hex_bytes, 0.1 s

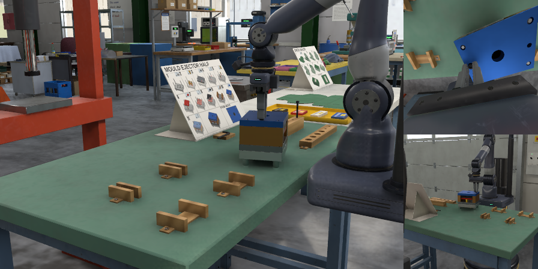R 171 245 1264, 0 100 1, 35 -1 94, 12. Base. Camera 1252, 0 23 97, 100 1 0

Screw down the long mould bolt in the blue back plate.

8008008007F6805A8CFFC800800800
